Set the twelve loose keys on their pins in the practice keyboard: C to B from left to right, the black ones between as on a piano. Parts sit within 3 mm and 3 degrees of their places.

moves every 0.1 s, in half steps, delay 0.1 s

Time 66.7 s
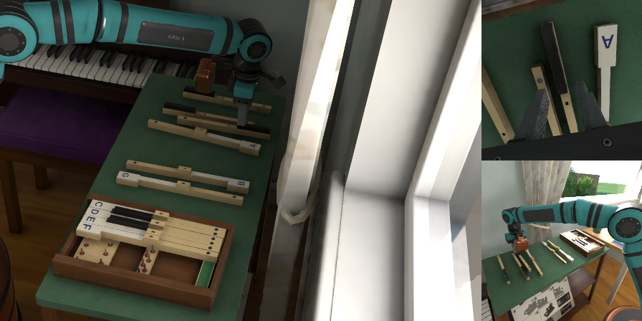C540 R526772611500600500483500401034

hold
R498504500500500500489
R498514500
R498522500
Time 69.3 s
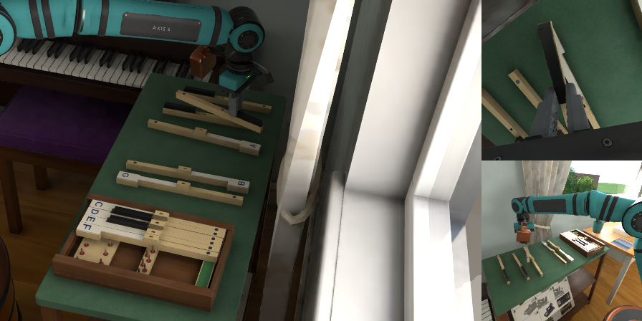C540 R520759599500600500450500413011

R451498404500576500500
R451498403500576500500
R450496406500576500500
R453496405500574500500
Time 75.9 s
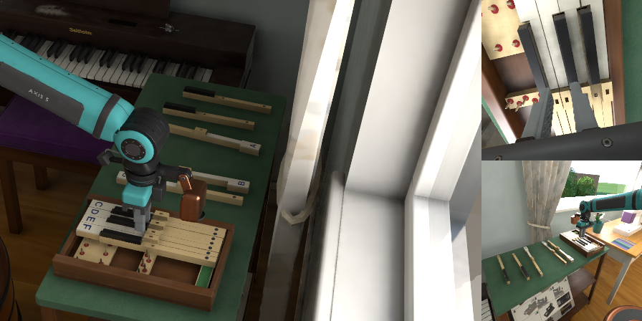C540 R474764506500600500521500598022

R541496612502498500500
R543496615
R543500618
R544504615500498500500
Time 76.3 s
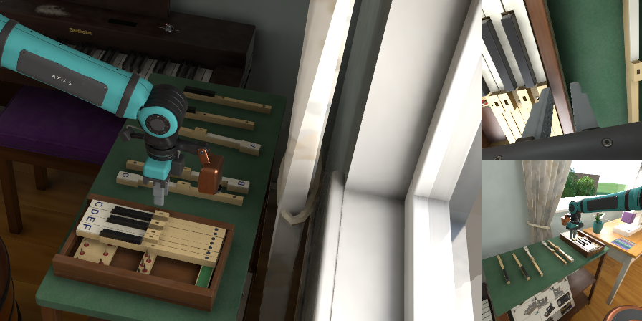C540 R481763524500600500520500598022

R541514610
R536530597
R527540576
R518536551
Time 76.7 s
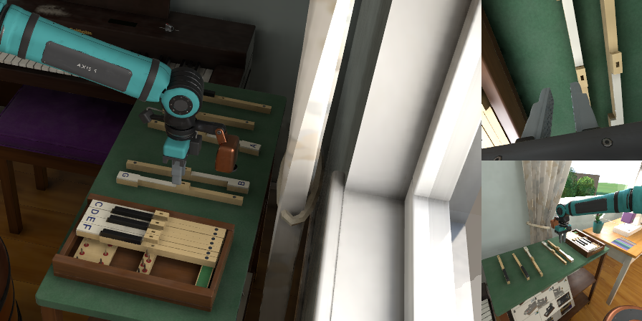C540 R490768546499600499519501598022

R510524529
hold
hold
R498498500
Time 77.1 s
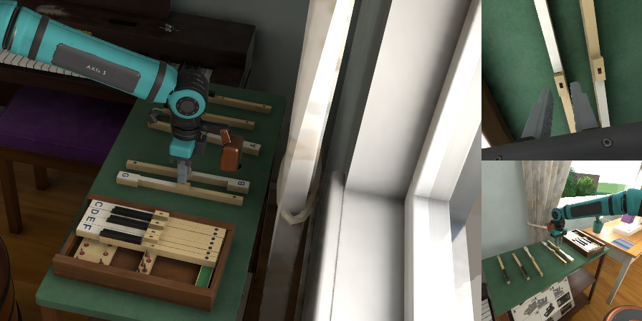C540 R492772552500600500519500598022

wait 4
R498498498
hold
hold
hold
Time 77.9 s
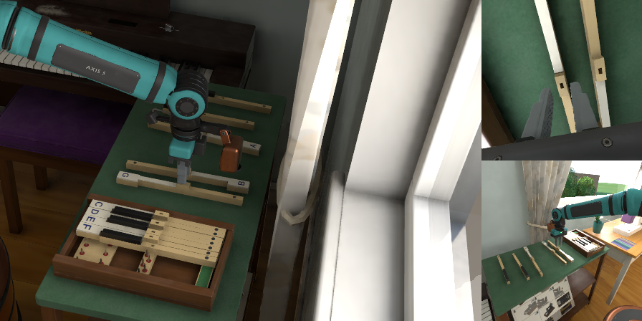C540 R491772551500600500519500598022

R498504500
R498512500
R500522500
R500526500
R498522500
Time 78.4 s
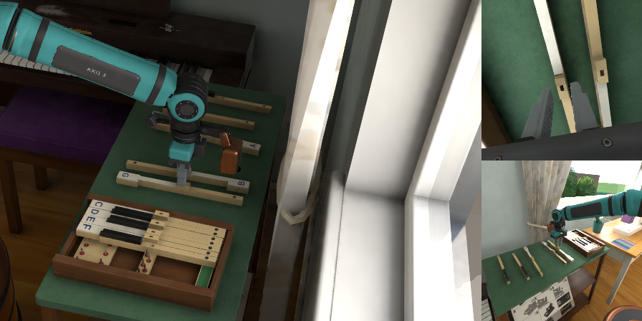C540 R491775551500600500519500598022

R498514500
hold
hold
hold
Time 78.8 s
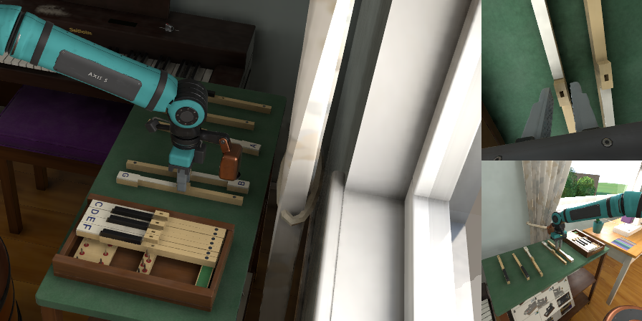C540 R492778551500600500519500598022

R498498500500500500478
hold
hold
hold
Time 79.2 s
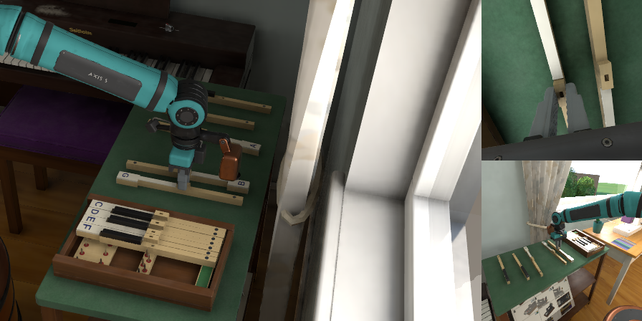C540 R492778551500600500519500598012

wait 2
R498484500
R498468498
R497440494
R493420487
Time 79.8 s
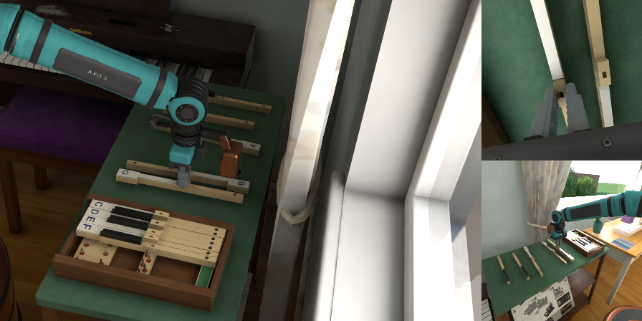C540 R492775551500600500519500598012

R490414469
R484424448
R479450423
R475472405
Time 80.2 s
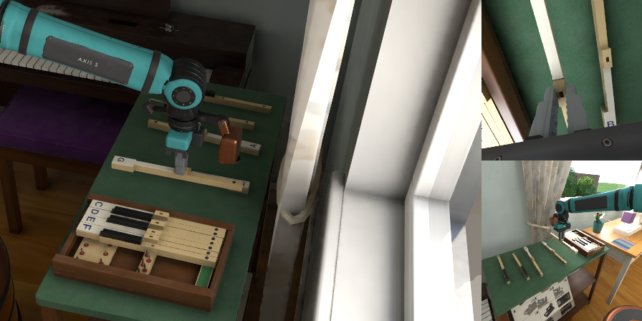C540 R490762546500600500519500598012

R471488394500502500500
R470494390
R467498388
R469498388
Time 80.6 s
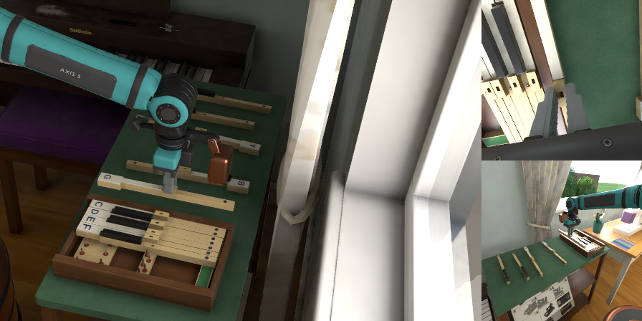C540 R485758524500600501520499598012

R469498390
R470498394
R474500405498502498500
R478500423
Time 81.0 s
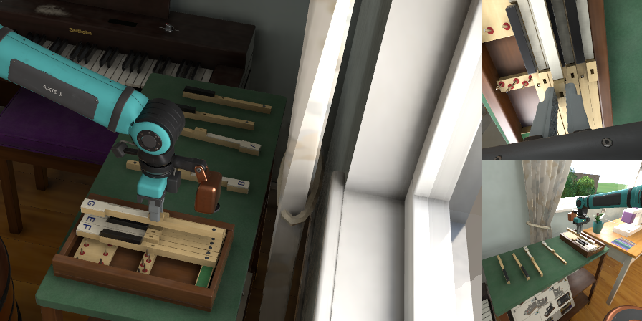C540 R480759506500600501520499598012

R485506446
R489510468
R495508485
hold
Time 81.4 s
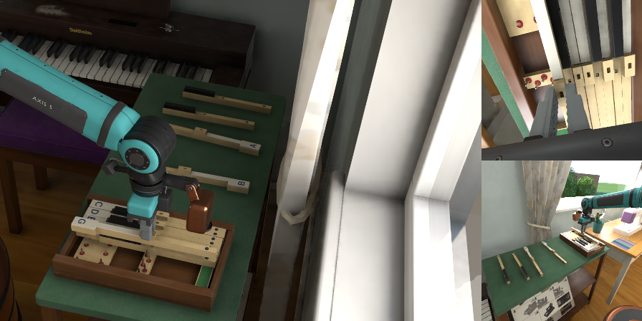C540 R477760494500600500521500598012

R498498500
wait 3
R497500503
R496504501
R496508501
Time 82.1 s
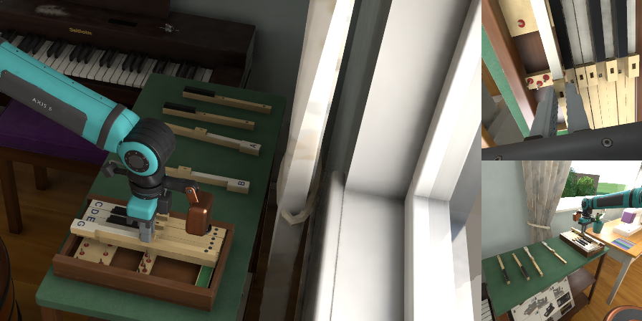C540 R476761493500600500521500598012

R498510500
R498510502
R498510502
R498510502
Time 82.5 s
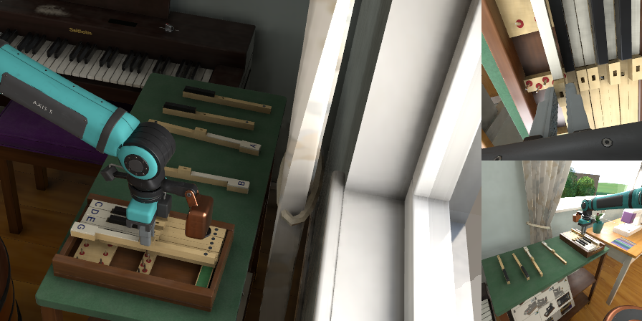C540 R476763493500600500521500598012

R498510500
R498510500
R498510500
R498512500
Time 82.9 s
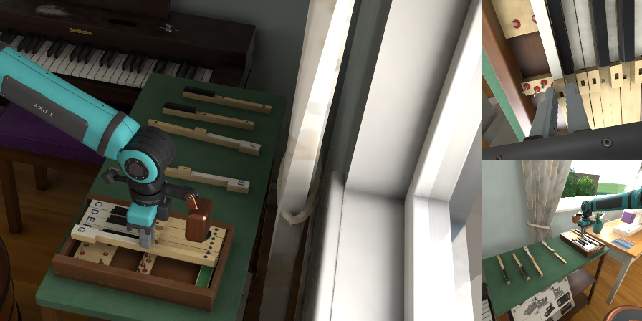C540 R476766493500600501521499598012

R498510500
R498510500
R498510500
R496508501
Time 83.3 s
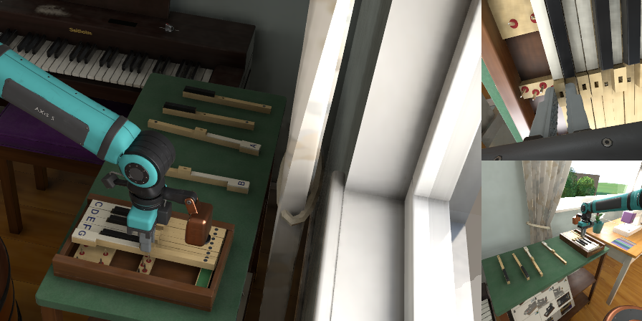C540 R477768493500600500521500598012

hold
hold
R498496500
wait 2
R498496500500500500514
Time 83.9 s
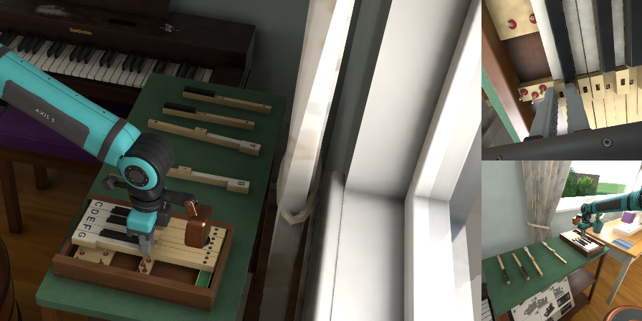C540 R476770493500600500521500598012

R498496500500500500505
hold
hold
R498490502
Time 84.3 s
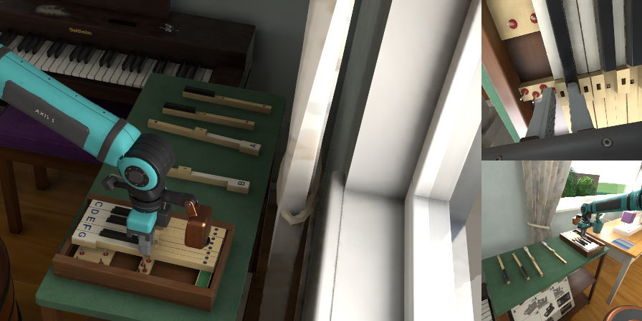C540 R476770493500600501521499598017

R498476502
R498466509500500500506
R501468522
R504476546
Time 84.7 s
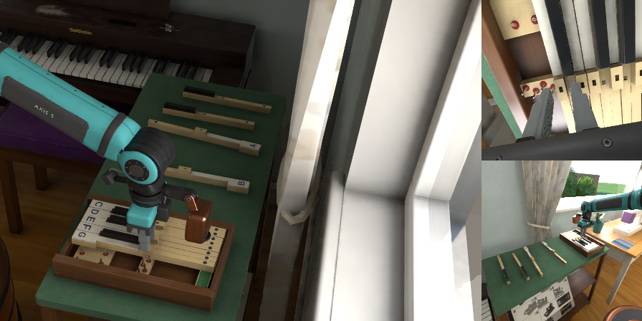C540 R476766494500600501521499598023

R508488572
R509494596
R513496614
R513496624500498500500
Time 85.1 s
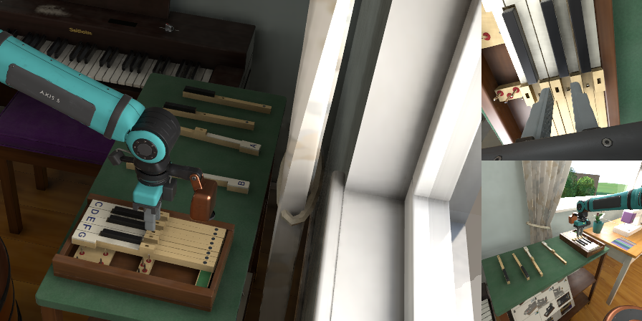C540 R478764508500600500521500598023

R513498626
R513498626
R512498626
R512496628
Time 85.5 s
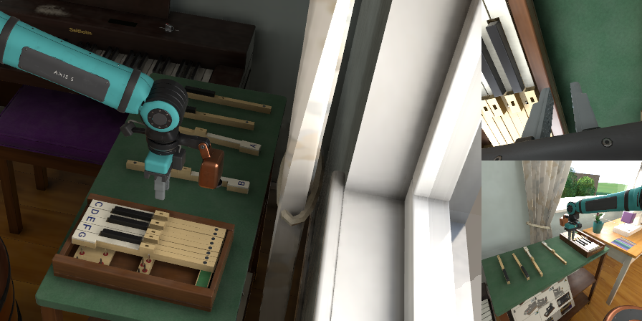C540 R481764529500600500520500598023

R513498628
R514498628
R514498628
R515498628
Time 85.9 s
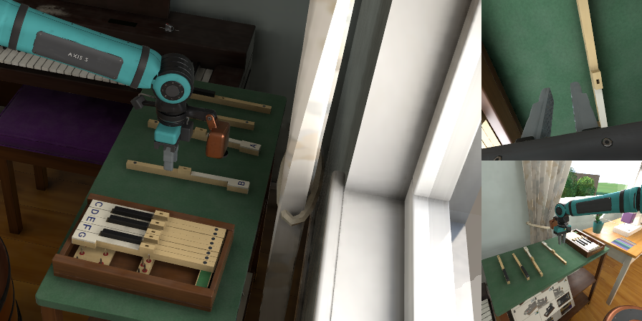C540 R484764556500600500520501598023

R514498628502498500500
R514498626
R514498626
R513496628
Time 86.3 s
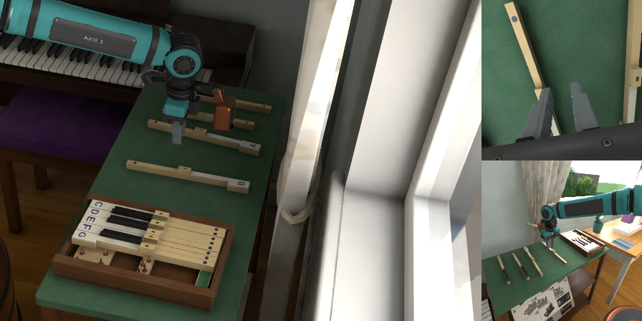C540 R487764580500600500520500598023

R513498628
R515500626
R515504626
R514514620
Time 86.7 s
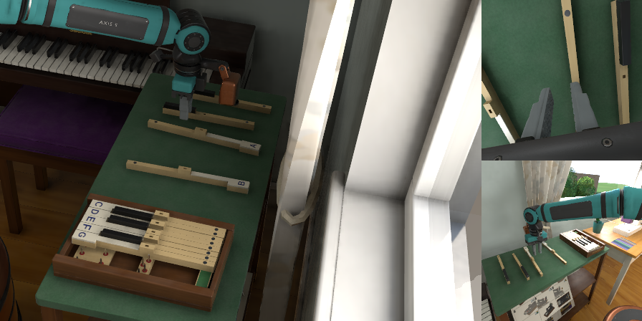C540 R490764604500600500520500598023

R511528606
R508540582
R505536556
R502524532
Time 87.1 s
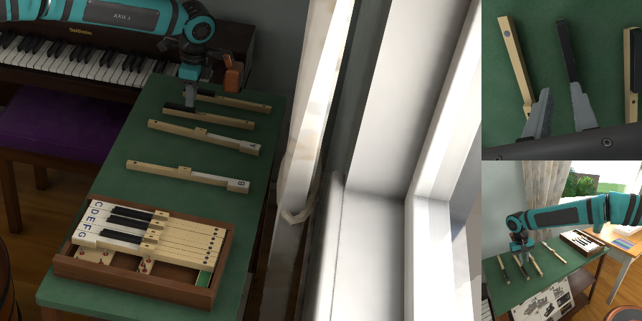C540 R492770623500600500520500598023

R500510512
hold
hold
hold
hold
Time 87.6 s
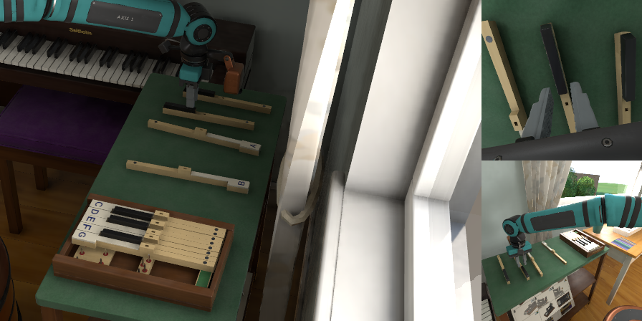C540 R492772625500600500520500598023

hold
hold
R499496496
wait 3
R498506498500498500500
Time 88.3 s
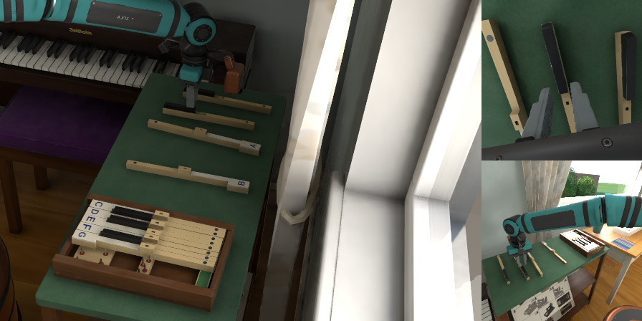C540 R492772625500600500520500598023

R498514498
R498522498
R500524498
R500520498
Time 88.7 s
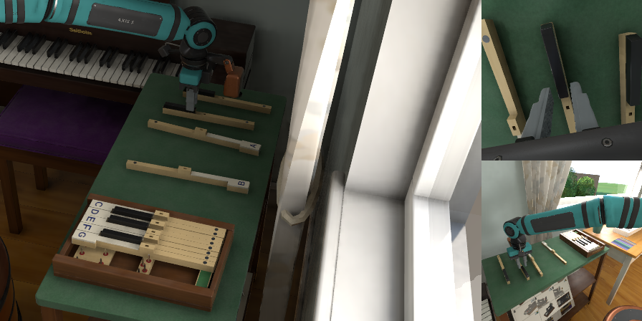C540 R492775625500600500519500598023

R498512498
R498504498
hold
hold
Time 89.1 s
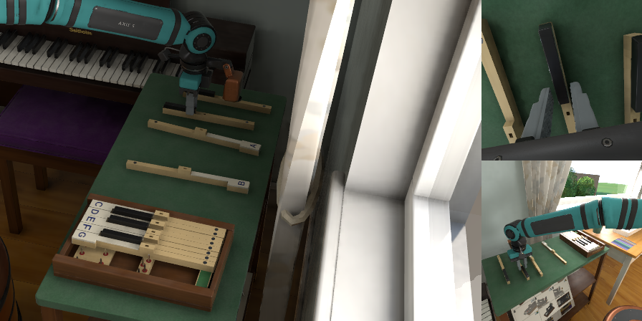C540 R492778625500600500519500598023

R500496498500500500477
hold
hold
R498498498
hold
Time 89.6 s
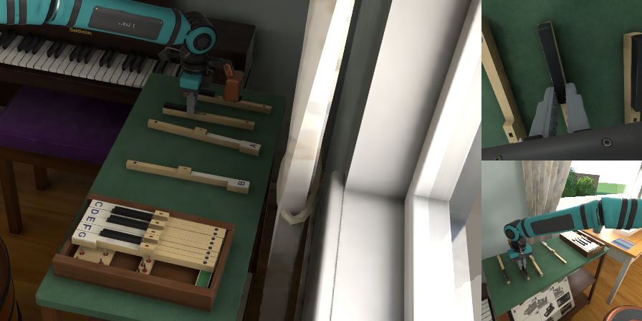C540 R492778625500600500519500598011

hold
R498482498
R498464498
R498432490
R496412478
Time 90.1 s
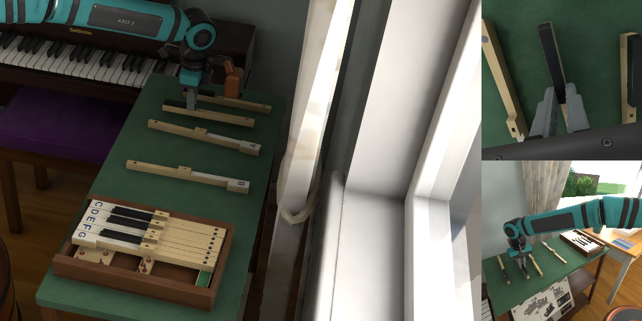C540 R492774625499600500519500598011

R492410457
R488428435
R485456409
R479480392
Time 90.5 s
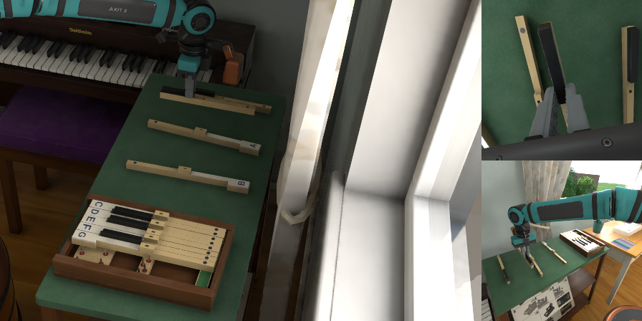C540 R491760616500600500519500598011

R477494380
R477496378
R476496376498502498500
R477498378
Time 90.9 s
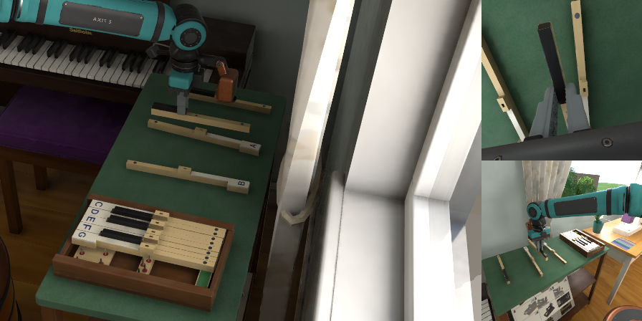C540 R487758594500600501519499598011

R476498378
R478498378
R478496378
R477498378
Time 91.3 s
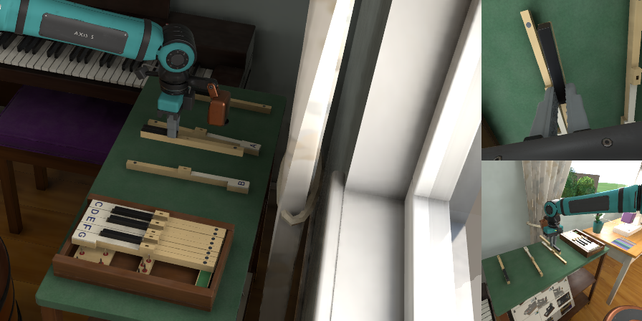C540 R483759571500600500520500598011

R478496380
R478498380
R478496380
R478496378500502500500
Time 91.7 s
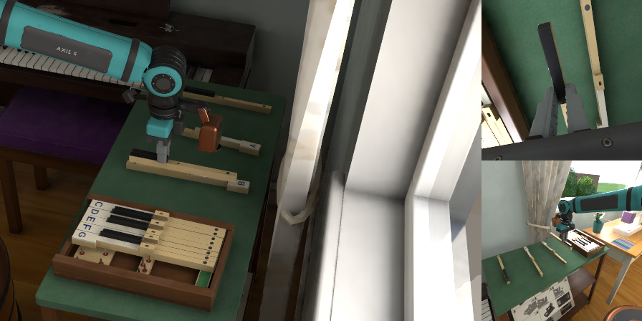C540 R479758548500600500520500598011

R476498378
R477498378
R477498380
R479498380
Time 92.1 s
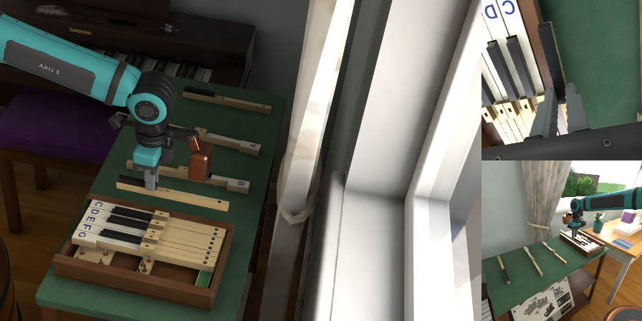C540 R475758528500600501521499598011

R479498380
R479498382
R480498394
R483500412
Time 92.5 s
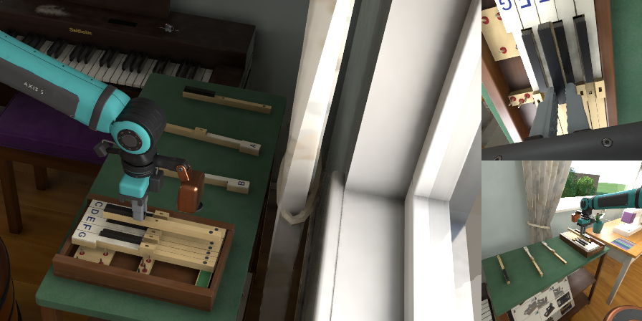C540 R471759503500600501521499598011

R487504439
R492510461
R494508483
hold
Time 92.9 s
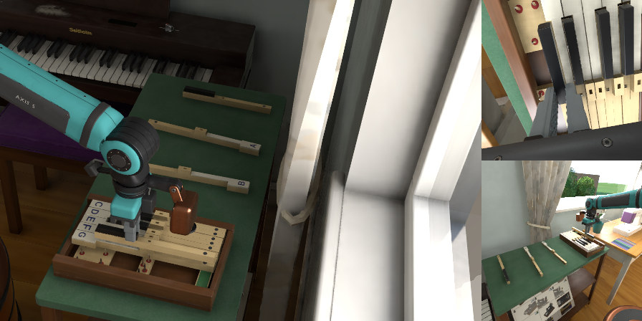C540 R469760492500600501521499598011

hold
hold
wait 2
R499496504
hold
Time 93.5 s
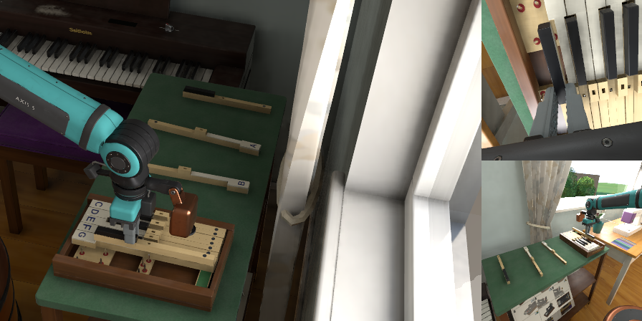C540 R469761491500600501521499598011

hold
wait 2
R498500500498502500500
R498504500
R498508502
